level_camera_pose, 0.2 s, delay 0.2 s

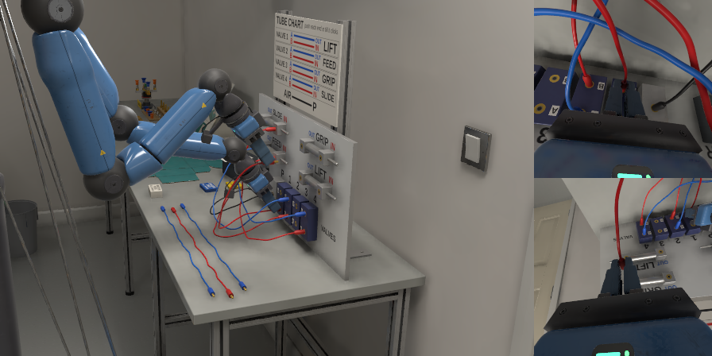R 7 426 1464, 54 82 20, -35 0 94, 11. L 33 660 1752, 53 82 19, -35 0 94, 11. Base. Camera 734, 1 31 95, 100 -2 0
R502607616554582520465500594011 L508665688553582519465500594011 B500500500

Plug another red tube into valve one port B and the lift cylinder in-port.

R502607616554582520465500594000 L509665688554582520465501594021 B501500500
